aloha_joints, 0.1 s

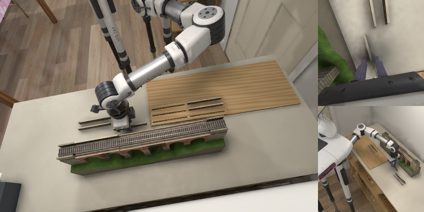R joints -11 100 96 107 82 81 18, 597 -327 28, 0 0 -100, -92 40 0, 25. Torso joints 580. Base. Camera 932 -302 670, -46 16 -87, 52 85 -12
[-0.189, 1.753, 1.677, 1.874, 1.430, 1.412, 0.319, 0.23, 0.580, 0.000, 0.000, 0.000]

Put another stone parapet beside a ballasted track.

[-0.189, 1.753, 1.677, 1.874, 1.430, 1.412, 0.318, 0.19, 0.580, 0.000, 0.000, 0.000]
